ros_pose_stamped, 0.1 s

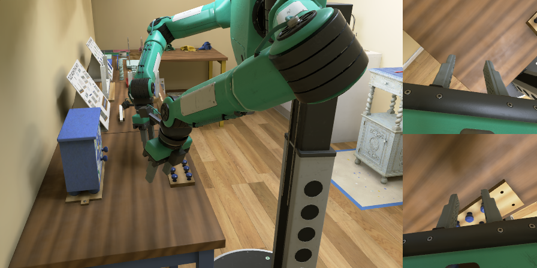R 444 -115 86, -8 8 -99, -43 -90 -4, 36. L 390 297 185, 29 -31 -90, -74 -68 0, 46. Base. Camera 343 1092 625, -7 -92 -39, -100 7 1
right_pose: {position: {x: 0.4444, y: -0.1151, z: 0.0864}, orientation: {x: -0.974, y: 0.221, z: 0.047, w: 0.031}}
right_gripper: {position: 0.0363}
left_pose: {position: {x: 0.3900, y: 0.2970, z: 0.1851}, orientation: {x: 0.893, y: -0.392, z: 0.200, w: 0.087}}
left_gripper: {position: 0.0462}
base: {forward: 0.0000, left: 0.0000, turn_left: 0.000}

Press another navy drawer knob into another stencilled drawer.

right_pose: {position: {x: 0.4300, y: -0.1168, z: 0.0844}, orientation: {x: -0.960, y: 0.254, z: 0.109, w: 0.053}}
left_pose: {position: {x: 0.3900, y: 0.2971, z: 0.1850}, orientation: {x: 0.894, y: -0.393, z: 0.200, w: 0.087}}
